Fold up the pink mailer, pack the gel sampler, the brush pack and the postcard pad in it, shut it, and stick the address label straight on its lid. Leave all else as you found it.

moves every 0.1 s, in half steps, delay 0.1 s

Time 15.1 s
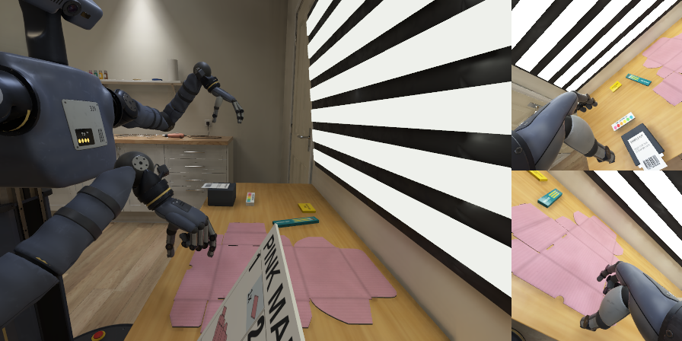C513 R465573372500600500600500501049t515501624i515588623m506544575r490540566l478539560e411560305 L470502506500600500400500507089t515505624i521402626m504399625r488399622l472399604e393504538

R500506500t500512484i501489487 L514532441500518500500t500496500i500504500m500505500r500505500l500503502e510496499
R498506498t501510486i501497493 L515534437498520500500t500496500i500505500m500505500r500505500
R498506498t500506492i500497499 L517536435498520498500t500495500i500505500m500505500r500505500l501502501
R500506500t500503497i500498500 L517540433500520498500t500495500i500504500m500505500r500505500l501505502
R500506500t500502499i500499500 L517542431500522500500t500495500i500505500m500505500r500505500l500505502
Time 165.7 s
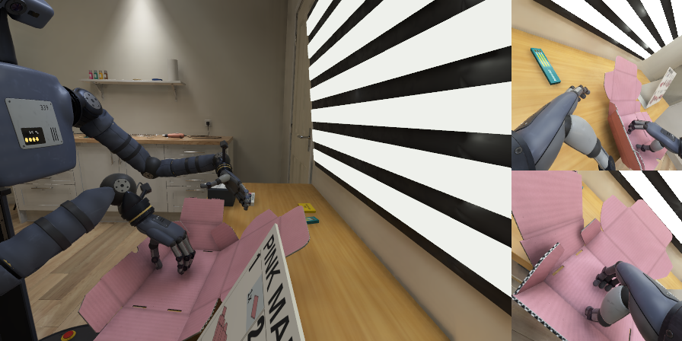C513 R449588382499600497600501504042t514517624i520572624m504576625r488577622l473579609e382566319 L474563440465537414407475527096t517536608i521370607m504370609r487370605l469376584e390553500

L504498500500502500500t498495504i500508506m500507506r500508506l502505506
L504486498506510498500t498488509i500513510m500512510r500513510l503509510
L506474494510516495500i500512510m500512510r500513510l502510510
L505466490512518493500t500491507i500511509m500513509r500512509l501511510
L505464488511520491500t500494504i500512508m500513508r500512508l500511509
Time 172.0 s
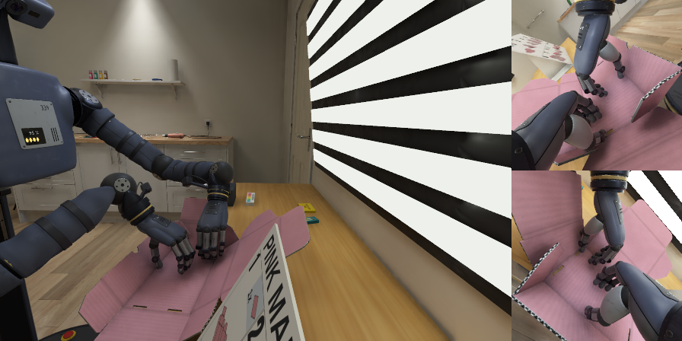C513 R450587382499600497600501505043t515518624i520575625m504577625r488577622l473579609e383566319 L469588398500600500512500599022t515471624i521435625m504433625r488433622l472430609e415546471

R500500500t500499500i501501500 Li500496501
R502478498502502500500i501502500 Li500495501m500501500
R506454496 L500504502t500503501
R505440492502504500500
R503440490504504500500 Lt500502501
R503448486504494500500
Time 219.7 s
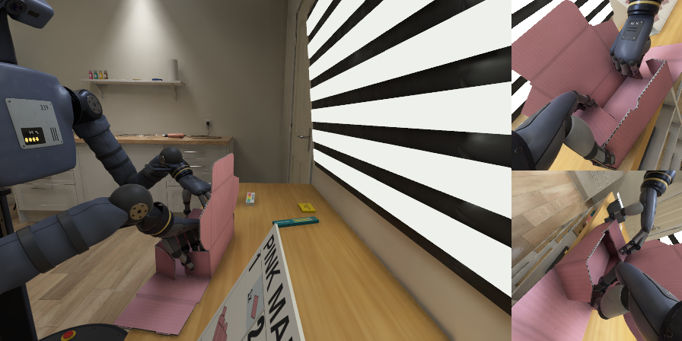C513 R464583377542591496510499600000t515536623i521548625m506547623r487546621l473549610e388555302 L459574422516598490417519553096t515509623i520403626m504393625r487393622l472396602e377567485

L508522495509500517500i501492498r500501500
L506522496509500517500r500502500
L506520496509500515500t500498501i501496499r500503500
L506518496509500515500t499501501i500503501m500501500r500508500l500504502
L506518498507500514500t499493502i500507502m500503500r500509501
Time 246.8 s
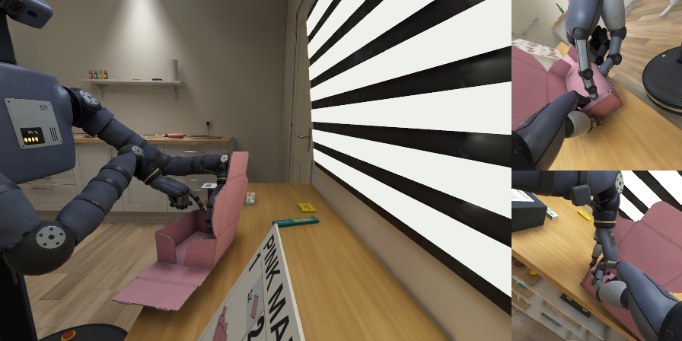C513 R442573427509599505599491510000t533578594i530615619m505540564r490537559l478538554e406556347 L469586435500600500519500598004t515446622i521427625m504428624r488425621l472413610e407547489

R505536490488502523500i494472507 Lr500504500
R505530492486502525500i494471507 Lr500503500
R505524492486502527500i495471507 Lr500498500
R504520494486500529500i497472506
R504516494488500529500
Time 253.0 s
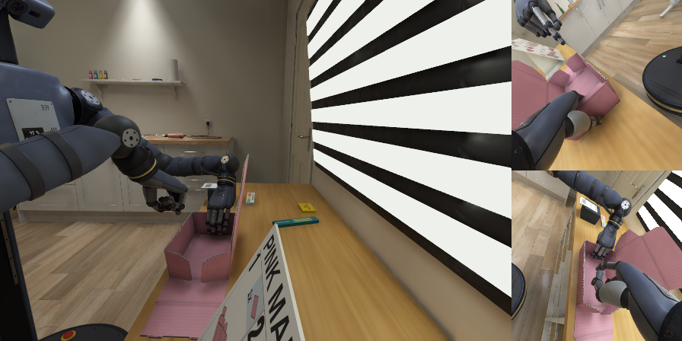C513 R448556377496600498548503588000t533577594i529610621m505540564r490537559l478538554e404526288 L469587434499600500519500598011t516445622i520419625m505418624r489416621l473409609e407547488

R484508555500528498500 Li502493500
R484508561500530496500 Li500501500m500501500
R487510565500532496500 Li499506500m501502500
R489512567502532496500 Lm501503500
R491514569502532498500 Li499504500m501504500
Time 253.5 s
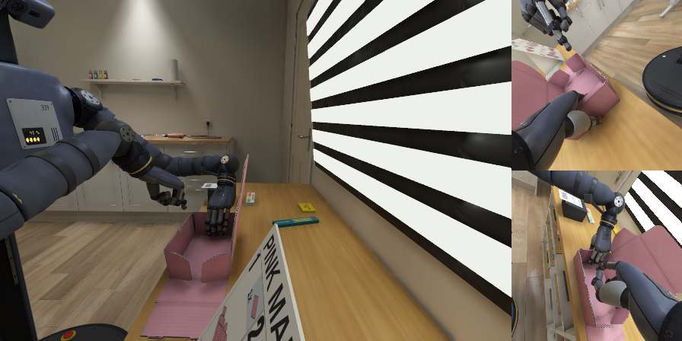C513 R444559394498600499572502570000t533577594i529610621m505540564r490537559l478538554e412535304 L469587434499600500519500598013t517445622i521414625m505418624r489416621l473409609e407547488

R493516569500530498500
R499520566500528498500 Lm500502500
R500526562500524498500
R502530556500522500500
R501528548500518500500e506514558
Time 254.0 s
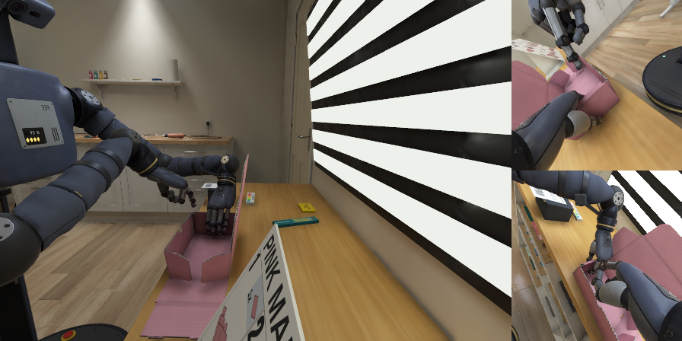C513 R443564411500600500586500551000t533577594i529610621m505540564r490537559l478538554e416542321 L469587434499600500519500598011t517445622i521417625m506420624r489416621l473409609e407547488

R500516530500510500500
R501504510
hold
hold
hold
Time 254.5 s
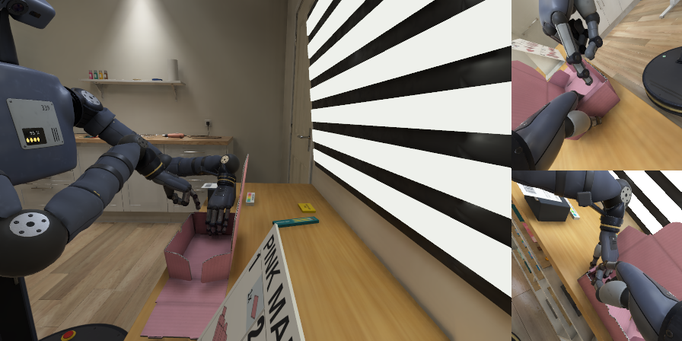C513 R443568417499600500590501543000t533577594i529610621m505540564r490537559l478538554e417544329 L469587433499600500519500598011t517445622i521417625m505420624r489416621l473409609e407547488

hold
R500498500
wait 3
R498504500
R498508500
R500510502
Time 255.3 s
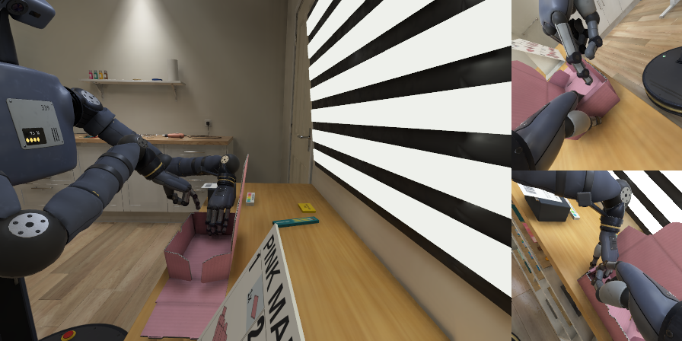C513 R443568417499600500590501543000t533577594i529610621m505540564r490537559l478538554e417544329 L469587434499600500519500598011t517444622i521417625m505420624r489416621l473409609e407547488

R500508502
hold
hold
hold
R500504498
R500510498
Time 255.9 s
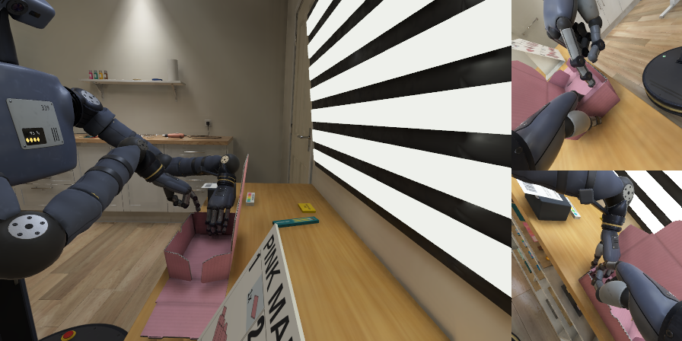C513 R443569418499600500590501543000t533577594i529610621m505540564r490537559l478538554e416544329 L469587434499600500519500598011t517444622i521417625m505420624r489416621l473409609e407547488

R498514500
R498514500
R498518500
R498520498
R500522498
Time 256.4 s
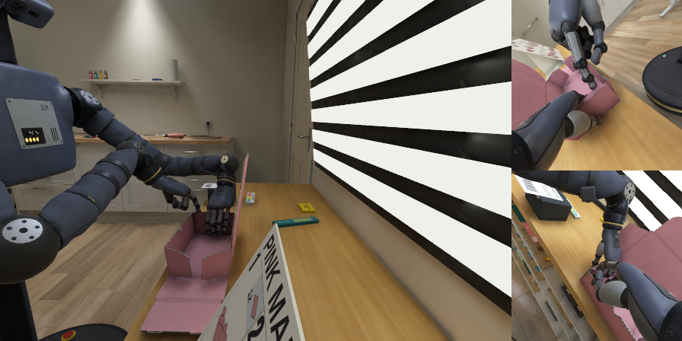C513 R443571418501600502590498543000t533577594i529613620m505540564r490537559l478538554e415545328 L469587434500600500519500598011t516445622i521417625m505420624r489416621l473409609e407547488

R502522496i499496502
R502522496 Lm499498500
R502524496 Lm499496499
R504524496i497493503 L502502500m499495499
R504524496 Lm500499500
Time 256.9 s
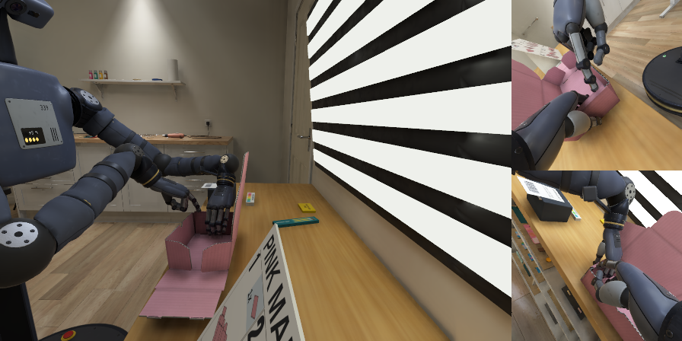C513 R442572418503600503590496544000t533577594i531616619m505540564r490537559l478538554e414546327 L469587434500600500519500598014t516446623i521417625m505418623r489416621l473409609e407547488

R504526496i496490504 Li500501501
R504528494i495489504 Li500502501m500502501
hold
hold
Ri494485506 Li500502499
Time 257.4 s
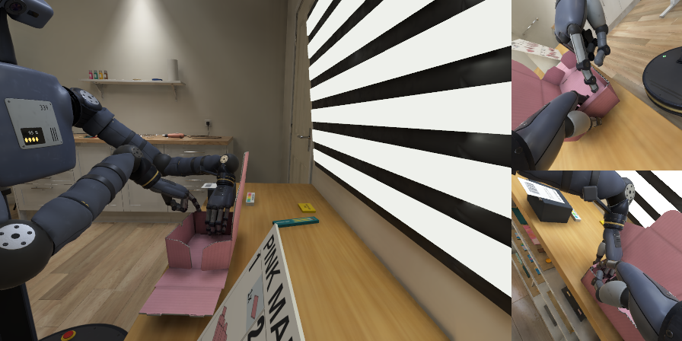C513 R442572418504600504590494544000t533577594i531616618m505540564r490537559l478538554e413547327 L469587434500600500519500598013t516446623i521418626m504418624r489416621l473409609e407547488

Ri494484506
Li500500498
R504528494
R504530494i496484505
R501532492i497483505
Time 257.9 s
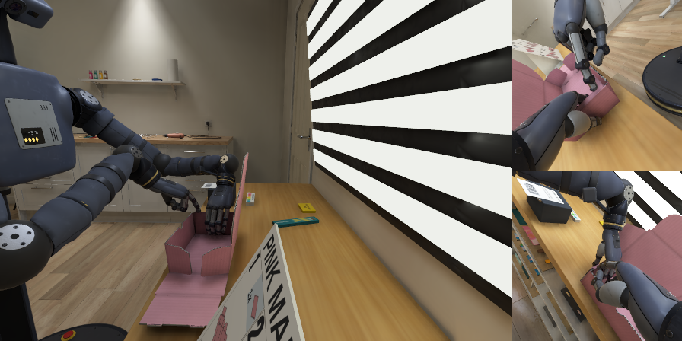C513 R443572418505600505590494544000t533577594i528614620m505540564r490537559l478538554e413547327 L469587433500600500519500598013t516446622i521418624m504418624r489416621l473409609e407547488

R501532490i497482505
R501532490
R499532490i498482505
R499532490
R499530490i499481506
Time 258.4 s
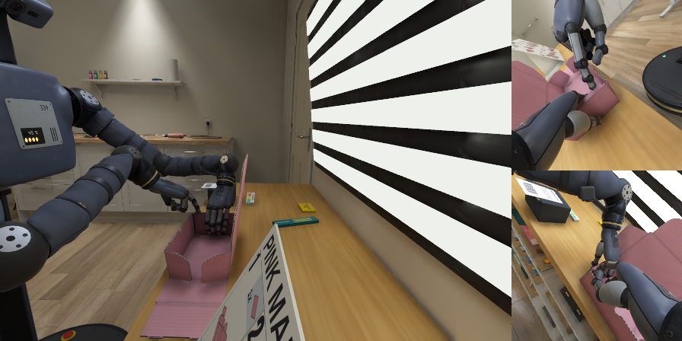C513 R443572417505600505590493544000t533577594i528613620m505540564r490537559l478538554e413547326 L469587433500600500519500598012t516445622i521417624m504418624r489416621l473409609e407547488

R499530488 Li500500502
R497532490489502513500i498480506 Li500504502
Ri497478506 Li500506502
Li500504501
Ri496477507 Li500502500
Ri496476507 Li500501499
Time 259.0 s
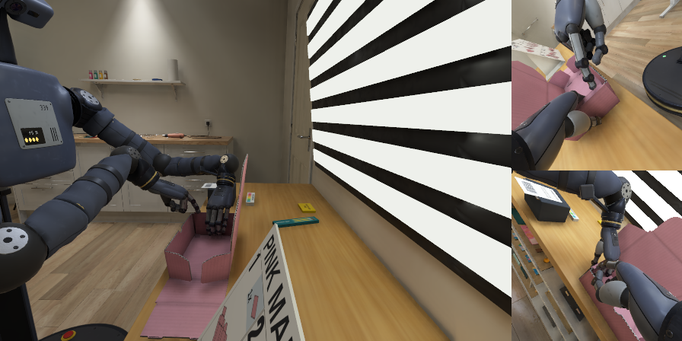C513 R443572416505600505590493543000t533577594i530614620m505540564r490537559l478538554e413547325 L469587433500600500519500598012t516445622i521418626m504418624r489416621l473409609e407547488

Li500500498
R499532492i496474506 Li500498498
Ri496474506 Li500499498
Ri496473506 Li500502501m500502501r499501501
Li500510501m500510501r499508501
R497532492i496473506 Li501508502
Li501510501m499511500
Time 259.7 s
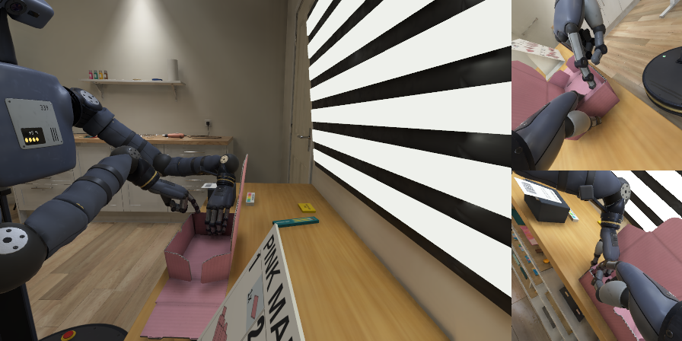C513 R443572416506600505590493543000t533577594i530612620m505540564r490537559l478538554e413547325 L469587433500600500519500598010t517445622i521419625m504421625r488421622l473409609e407547488

Ri495472506 Li501511500m499512499
Li501512500m499512499
Ri495471506 Lt500495498
Lt500494498m500507499
hold
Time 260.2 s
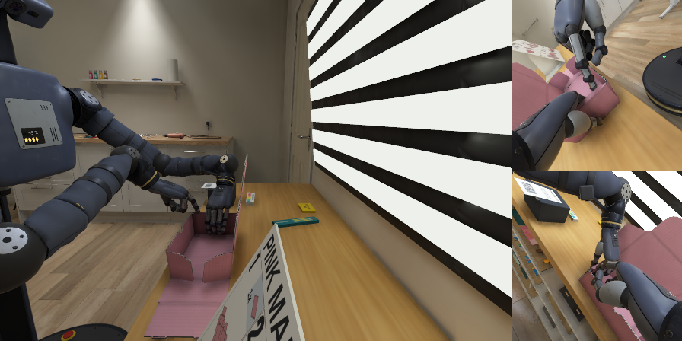C513 R443572416506600505590493543000t533577594i530612621m505540564r490537559l478538554e413547325 L469587433500600500520500598005t517447623i522425627m503429626r488424622l473409609e407547488

Ri494470505
hold
Ri494469505
hold
Lt499498499i499505499m501503499r500501500
Ri495469505 Lt497510501i497502498m501507497r500508500
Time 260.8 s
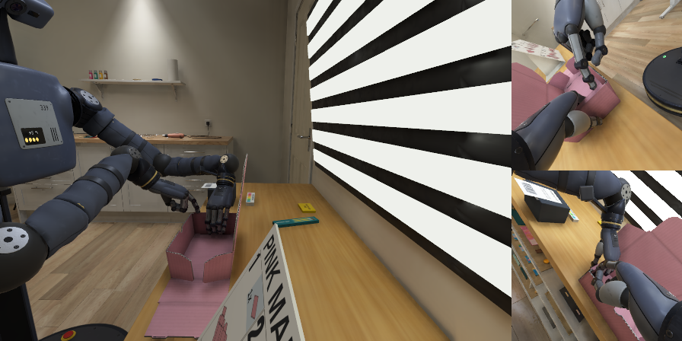C513 R443572417506600506590493543000t533577594i529611621m505540564r490537559l478538554e413547325 L469587433500600500520501598005t517446623i523425627m503428627r488424622l473409609e407547488

Lt498506499
Ri495469506 Lt499506499m501507498
Lt495525503
Lt493536504r500502499
Ri494468505 Lt492539503i499502499r499502499l500498499
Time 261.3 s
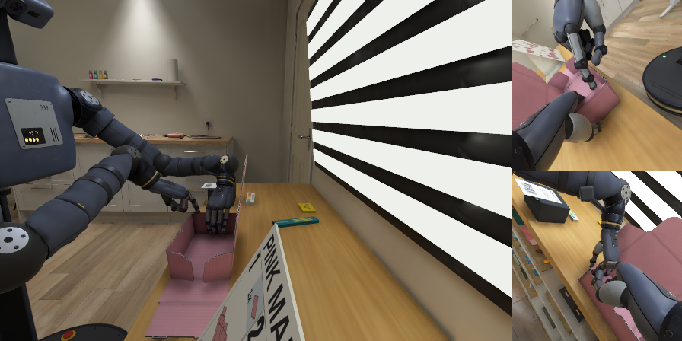C513 R443572417506600506590493543000t533577594i529611621m505540564r490537559l478538554e413547325 L469587433500600500520500598014t514457623i520425625m504429626r488431622l473409609e407547488

Lt494534498m500507498r499503498
Li499502499
Lr500503499
Li500501499
Li500501499r501502501
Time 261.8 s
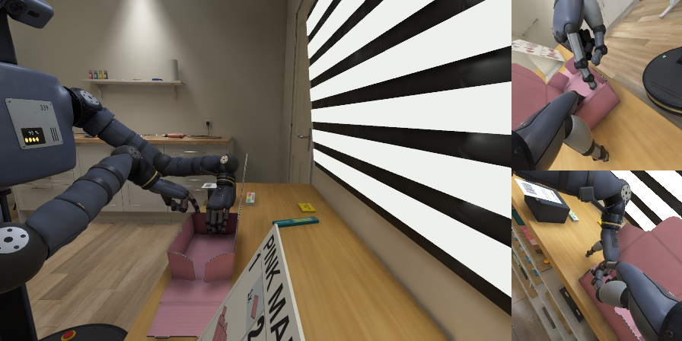C513 R443572417506600506590493544000t533577594i529611621m505540564r490537559l478538554e413547325 L469587433499600500520500598060t506503624i519426624m504430626r487433621l473411609e407547488

Li499501499r502501501
Lt500499500i499501499m500507498r502500502
Lt503485500
Lt505474502i500501499r500499500
Lt506462500i500501499r499499499
Lt507462495r499500499
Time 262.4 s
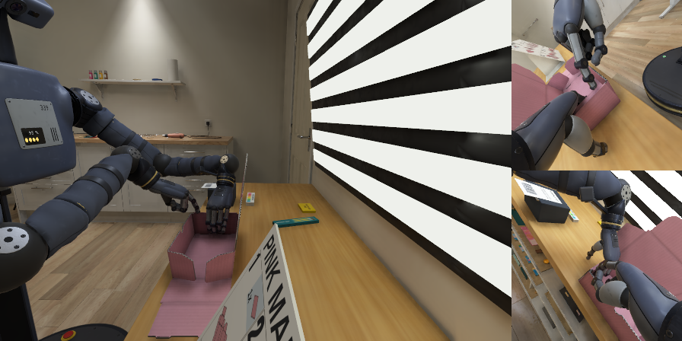C513 R443572417506600506590493544000t533577594i529611621m505540564r490537559l478538554e413547325 L469587433500600500520500598038t510481626i518426623m504430626r489432622l473411609e407547488

Lt507463490i500501499m500508497
Lt506471489
Li500500499
Lt503487494i500500499
Lt505481489r499501499
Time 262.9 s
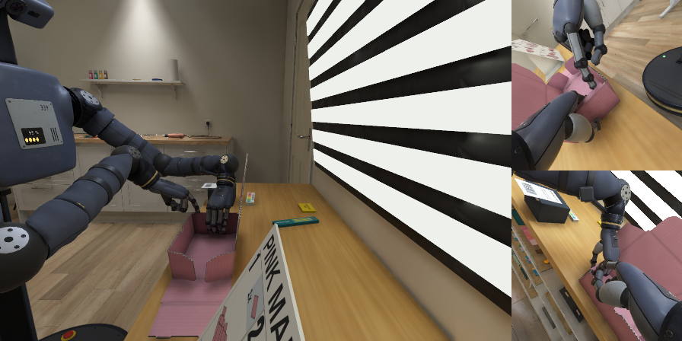C513 R443572417506600506590493544000t533577594i529610621m505540564r490537559l478538554e413547325 L469587433500600500520500598004t516447618i518425622m503429626r488431622l473410609e407547488

Lt507475484i500501499r499502499
Lt508472479i500501499m500510497r499503498
Lt509471476i500501499r500505498
Lt507475480i499501498m501505499r500504498
Ri495469505 Lt505480486i499496499m501496500r500498499
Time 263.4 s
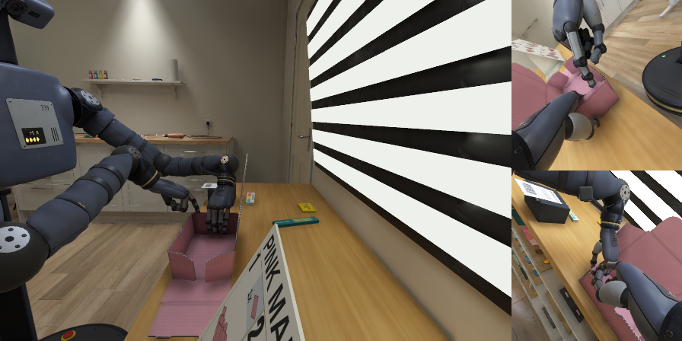C513 R443572417506600506590492544000t533577594i528610621m505540564r490537559l478538554e413547325 L469587434500600500520500598003t518441616i518421621m503426626r487429621l473410609e407547488

Lt504484489i499494499m501494499r500495500
Lt503488493i499493500m500494499r500494500
Ri496471505 Lt501495497i500496501r500496501l499497499
Lt500502501i500500502m499501500r500499501l499495498
Lt498509504i501505503m500504501r500502501l498494498
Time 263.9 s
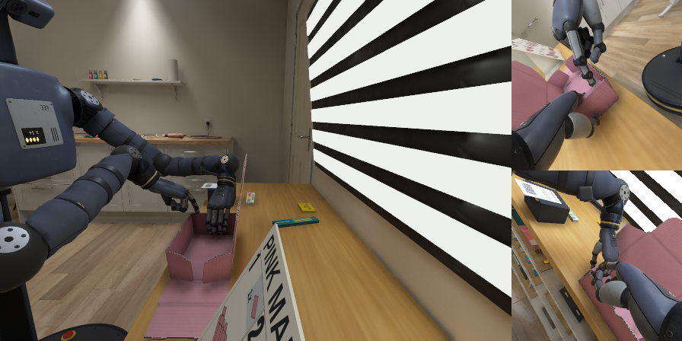C513 R443572417506600506590492543000t533577594i527608622m505540564r490537559l478538554e413547325 L469587434500600500519500598008t519440616i517414621m503418625r487421622l472408608e407547488

Li501507500r500504500l500499500
R497534492i497473505 Lt497511504i500505499
Lt499503501i500501499m500502500
Lt500499500i499499499
Ri497474504 Lt500496499
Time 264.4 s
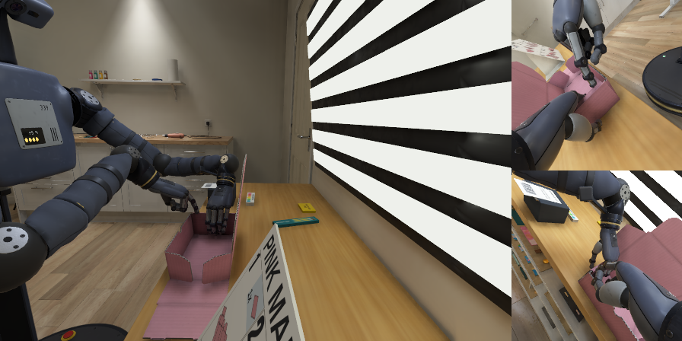C513 R443572416506600505590492543000t533577594i528608622m505540564r490537559l478538554e413547325 L469587433500600500519500598014t516450620i518419621m503422626r487425622l472407608e407547488

Lt500497499
Ri497475504
Lm500502499
Ri497476504 Li500500501
Ri498477504 L504504502m500503500
hold
Ri498477504 L504504502m501503500
Ri497478504
hold
R496536494i497478504
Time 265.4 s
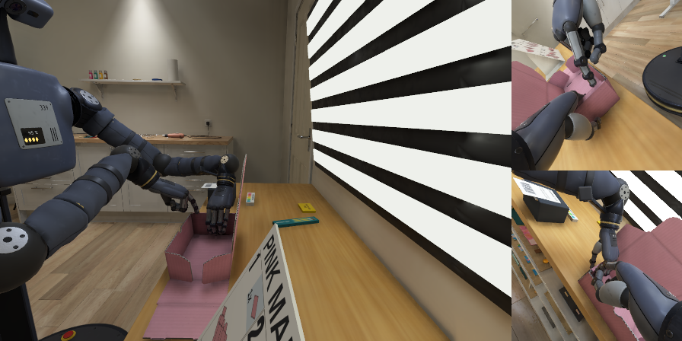C513 R443572416506600505590493543000t533577594i529608622m505540564r490537559l478538554e413547325 L469587433500600500519500598010t516446619i517419622m504423626r487425622l472407608e407547488

R495540492i497479504
R495546490i498479504 Lm499502500
R495548490 Lm499502499
R495548490
R495550490 Lm500501499
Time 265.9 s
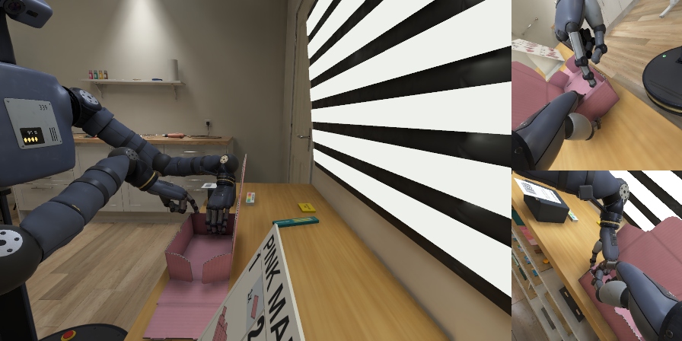C513 R442573416507600506590491543000t533577594i529611621m505540564r490537559l478538554e412548324 L469587433500600500519500598010t516446619i517419622m503423626r487425622l472407608e407547488

R495550490
R497550490i496474505 Lm501501500
R497552492 Lm502501500
Ri496473506
R499554492i496474506 Lm502502501
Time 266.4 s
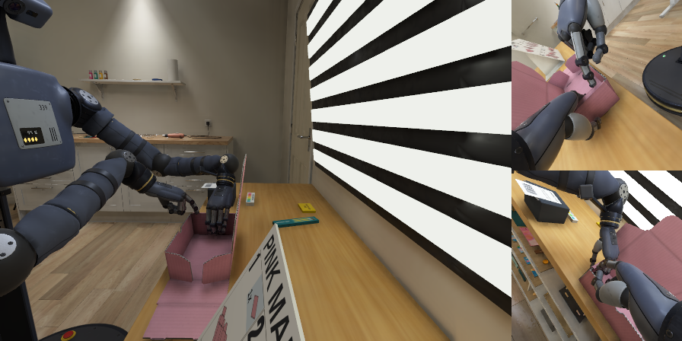C513 R442573415508599508590489543000t533577594i530614619m505540564r490537559l478538554e411549323 L469587433500600500519500598010t516446619i517419622m504422626r487425622l472407608e407547488

Lm501502501
R499554492i496473507 Lm500503501
R501554492i495472507 Lm499503500
R501554492i495471508 Lm498503499
R501556492i494469508 Lm498502497
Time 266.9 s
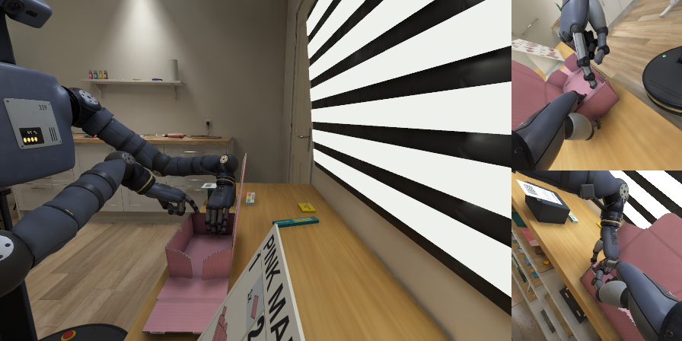C513 R442574415509599509589488543000t533577594i531616618m505540564r490537559l478538554e410549322 L469587433500600500519500598010t516446619i517419622m504423627r487425622l472407608e407547488

Ri494468508 Lm498501497
Lm499500497
Ri493466509 Lm501499499
Ri492466509 Lm503499501
Lm504498503
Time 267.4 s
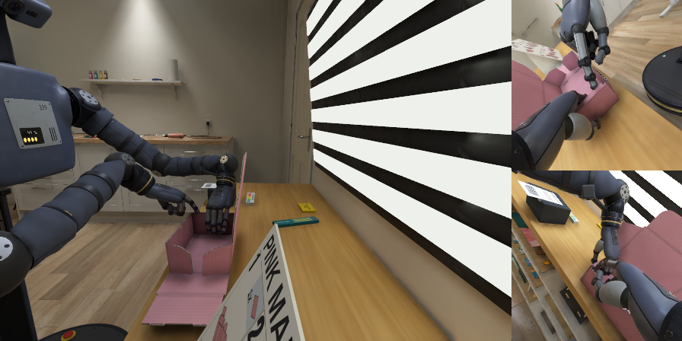C513 R441574416509599509589488544000t533577594i532618618m505540564r490537559l478538554e410549322 L469587433500600500519500598010t516446619i517419622m503423624r487425622l472407608e407547488

R503554490 Lm504501503
Lm503503503
R503556488 Lt500500499i501501501m500502500
R503556486i492465509 Lm498502498
R503556486 Li501500501m496501497
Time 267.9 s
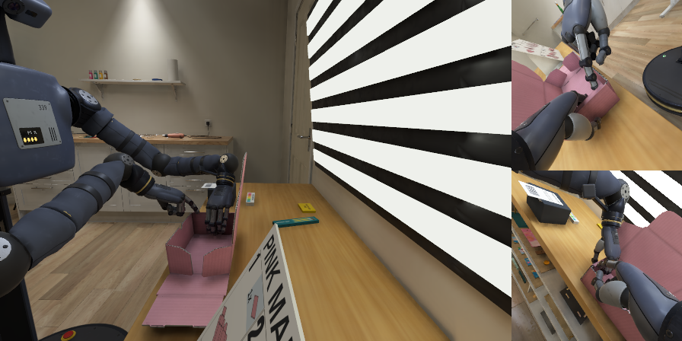C513 R441575416510599509589487544000t533577594i531618618m505540564r490537559l478538554e410549322 L468587433500600500519500598010t517446619i518420622m505422627r487425622l472407608e407547488

R503556486 Li501500501m496501497
R503558484 Lm497501497
R503558484 Lm500501498
R503556486 Lm503500500
R503556486i492465509 Li500501500m506500503
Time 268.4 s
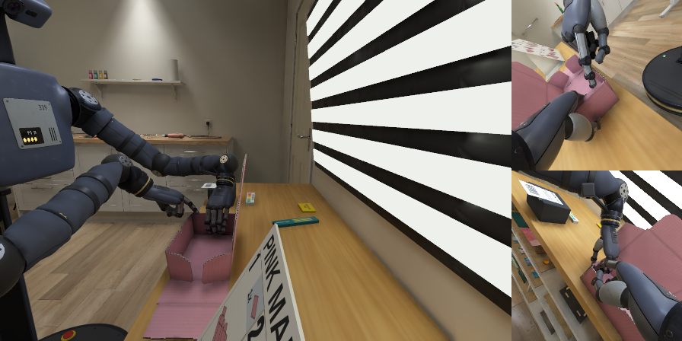C513 R441575414510599509589487544000t533577594i530619617m505540564r490537559l478538554e409549320 L468587433500600500519500598010t517446618i519419623m502423623r487425622l472407608e407547488

R503558488 Li500502500m506503503
Li499502500m505504502
R505558488 Li499503500m501504502
R505558488i493463510 Li499502500m498503501
Li498501500m494502499
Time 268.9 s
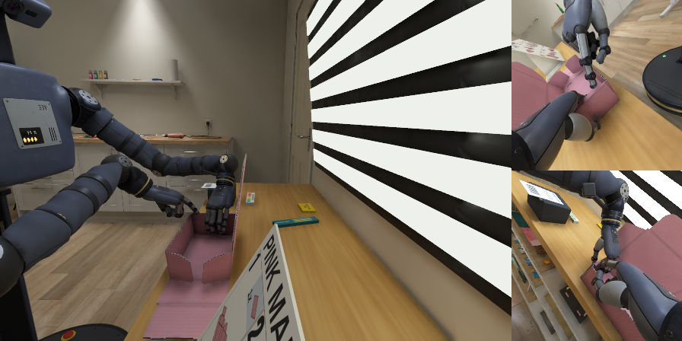C513 R441575414510599510589487544000t533577594i530620617m505540564r490537559l478538554e409549320 L468587433500600500519500598009t517446618i519421624m507423627r487425622l472407608e407547488

Li498500500m494501497
L508506503i499499500m494498497
R505558488 Lt503489493i503506502m500503498r501506500
Li506508502m504508498
Li505508502m504506500r501506499
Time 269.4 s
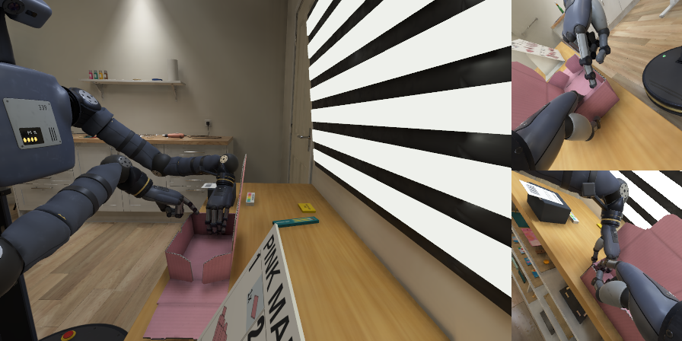C513 R441575414510599510589486544000t533577594i530620617m505540564r490537559l478538554e409549320 L469587433500600500519500598005t518442616i519421625m501424625r487427622l472407608e407547488

Lt503487490i505509501m505508500r500508498
Lt504481485i502511500m504510500r500510497
Lt504479483i500515499m503512499r500512496
Lm500513498r500513496
Li498514498m498514496r501513496
Lm497514495r501513496
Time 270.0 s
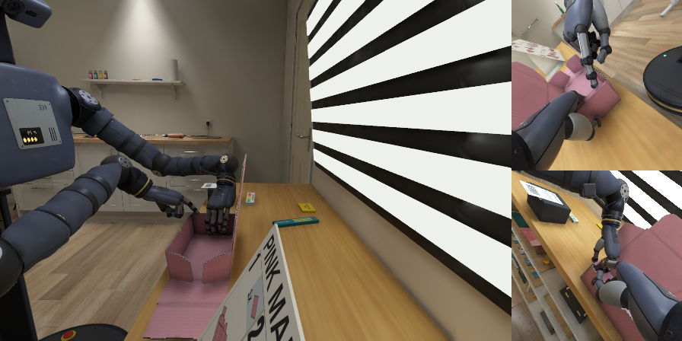C513 R441575414510599510589486544000t533577594i531620617m505540564r490537559l478538554e408550320 L469587433500600500519500598003t520443616i525423627m507426627r487430622l472407608e407547488

hold
hold
Ri492463510
hold
R505554492
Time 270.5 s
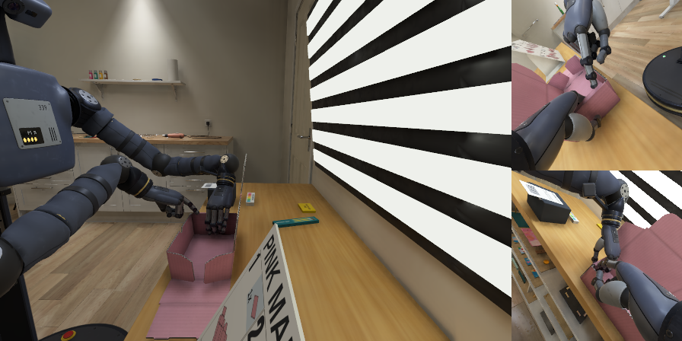C513 R441575414510599510589486544000t533577594i531621617m505540564r490537559l478538554e408550320 L469587433500600500520500598002t520443616i523424627m503428626r487431621l472407608e407547488

R508542501
R511528507i492464510
R510516505i493464509
R508502499i495464507
R503488492
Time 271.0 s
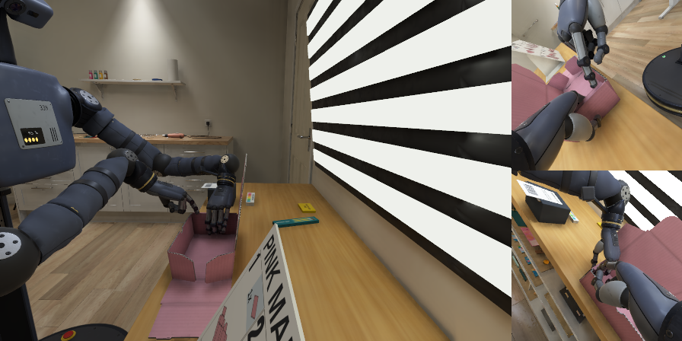C513 R443572416506600506590492544000t533577594i526608622m505540564r490537559l478538554e412548325 L469587433499600499520501598002t520443616i523423627m503428626r487433621l472407608e407547488

R499476484487504515500i496470504
R499460482495506508500i500497500
R500460476496508504500i502510499
R502466468498508502500i503521497e511480485
R503472462498508502500i505518497
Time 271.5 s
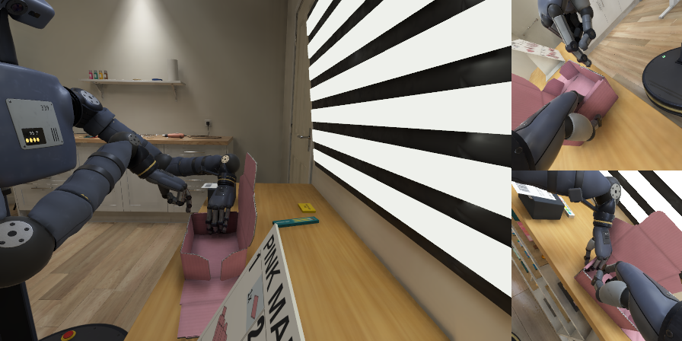C513 R442563410500600501592500539000t533577594i524595625m505540564r490537559l478538554e416544324 L469587434499600500520501598001t522443616i523423627m503430625r487436620l472407608e407547488

R503478454498508502500i504514496
R503482452500508500500i503508497
R503488454500508500500
R501494462498506500500
R501498480
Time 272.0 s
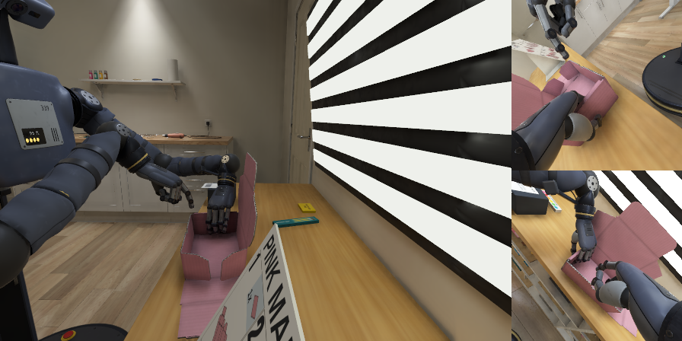C513 R443559399500600500595500532000t533577594i529609621m505540564r490537559l478538554e414542317 L469587434499600500520500598001t522443616i523423627m503430625r487436620l472407608e407547488

hold
R500502500
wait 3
R502502500
hold
R502502500
hold
hold
R505502490500506500500 L500506500500502500500
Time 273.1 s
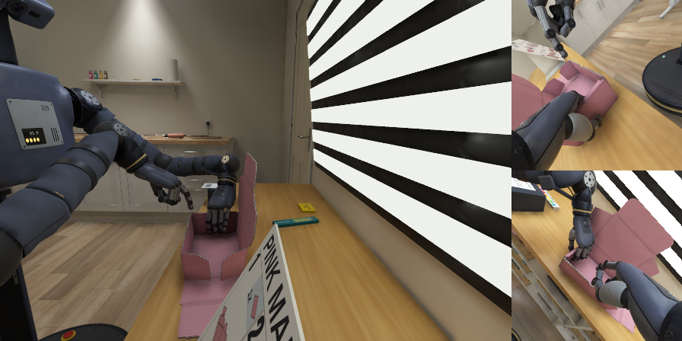C513 R443559397500600500595500532000t533577594i529610621m505540564r490537559l478538554e414542315 L469587434499600500520501598001t522443616i523423627m503430625r487436620l472407608e407547488

R513502481502512500500 L502504500500504500500
R516502473502516500500 L502504500502506500500
R518502471500518502500 L502504500502508500500m502495500r500491502
R518504467500518500500 L502504500500510498500m503493500r500485503
R519506463500520500500 L500504500500510498500m504491500r501483503
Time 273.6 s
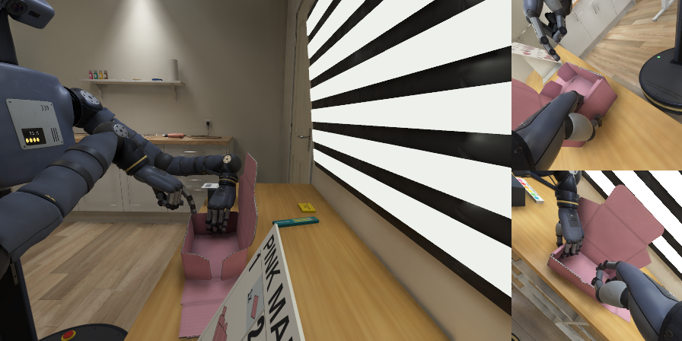C513 R446559391499600501598501520000t533577594i529610621m505540564r490537559l478538554e412542312 L470587434499600500525500597002t522442615i523422627m504428625r488433621l472407608e409546487

R517506457500522500500 L500504498500512500500t501480485i499516498r500496501
R517506453500522500500 L500504498500512502500m499500500r500505499
R516508447500522500500e484492467 L502502498500512500500t502481485m498504500r499509499
R516510443498520500500 L502502498500512500500
R512512441498520500500 L500502498500512500500
